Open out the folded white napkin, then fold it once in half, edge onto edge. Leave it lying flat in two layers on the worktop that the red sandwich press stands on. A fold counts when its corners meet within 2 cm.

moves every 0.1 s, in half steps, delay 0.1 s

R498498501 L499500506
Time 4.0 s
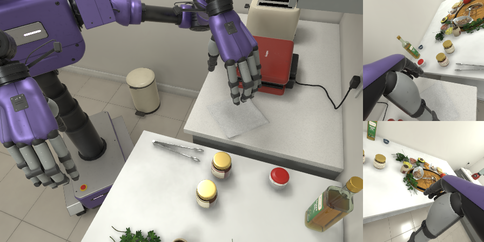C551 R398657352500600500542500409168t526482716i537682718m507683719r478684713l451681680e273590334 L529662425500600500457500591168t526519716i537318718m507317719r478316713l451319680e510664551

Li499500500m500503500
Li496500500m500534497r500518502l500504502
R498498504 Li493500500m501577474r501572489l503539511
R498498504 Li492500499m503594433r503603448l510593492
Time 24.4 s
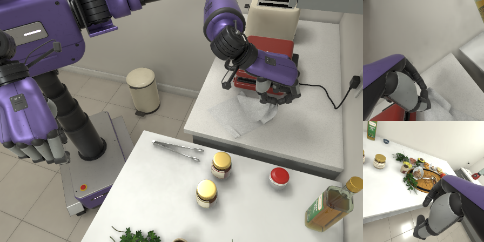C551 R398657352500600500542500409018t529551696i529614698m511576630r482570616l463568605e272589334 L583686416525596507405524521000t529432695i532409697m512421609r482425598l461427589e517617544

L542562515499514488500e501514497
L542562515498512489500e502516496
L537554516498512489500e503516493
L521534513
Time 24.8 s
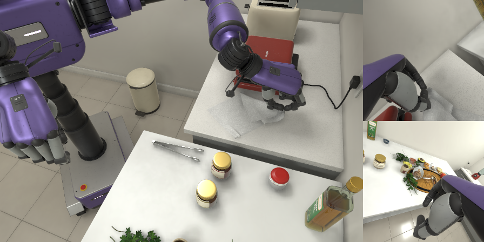C551 R398657352500600500542500409018t529551696i529614698m511576630r482570616l463568605e272590334 L594700419533594505410529532000t529432695i532409697m512421609r482425598l461427589e516622550

hold
hold
L498496501
L501500502500500500500
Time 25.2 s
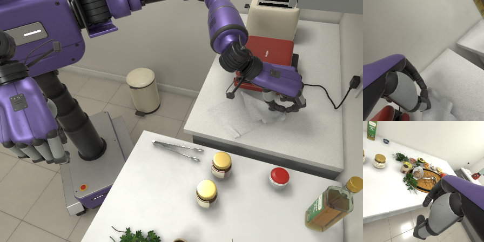C551 R398657352500600500542500409018t529551696i529614698m511576630r482570616l463568605e272589334 L595702419535594504411531533000t529432695i532409697m512421609r482425598l461427589e516623551

hold
hold
L497494502t501496498i501504497m500501502r500500501l501500501
L498490501t500504500i499494500m499502508r500500505l501500505
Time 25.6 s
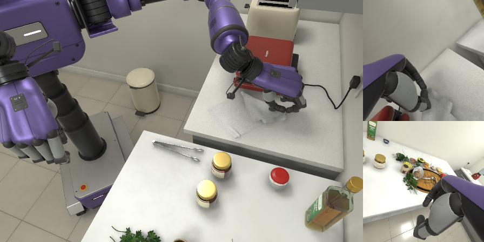C551 R398657352500600500542500409018t529551696i529613698m511576630r482570616l463568605e272589334 L595702419534594504411531533000t529432695i532409697m512421609r482425598l461427589e516623551

L499490503t501513501i498483501m499502515r500503507l502504511
L499490503t500517502i497480501m499501511r500505514l501503508
L499492503t500513501m500500506r500504511l500502505
L498486501i499494500m500500504r500502508l500500503
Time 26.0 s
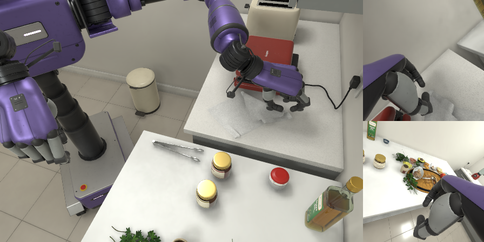C551 R398657352500600500542500409018t529551696i529614698m511576630r482570616l463568605e272589334 L595700419534594504411531533012t529445696i530391698m511423623r483429610l462430598e516622551

L497462502r500500504l501500503
L495436503500502500500m500500504l501500503
L485426503499506503500t500499500m500500504l501500503
L473438503501510504500l500501502
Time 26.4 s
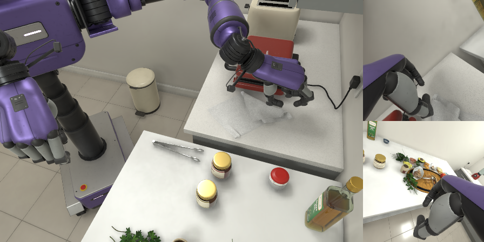C551 R398657352500600500542500409018t529551696i529614698m511576630r482570616l463568605e272589334 L593689419534594503412531535017t529449696i529387698m511424628r483430616l462430602e515622554

L460460505502518506500l501501502
L445482508502528511500m500500501
L437490511501532512500
L435492510499534513500
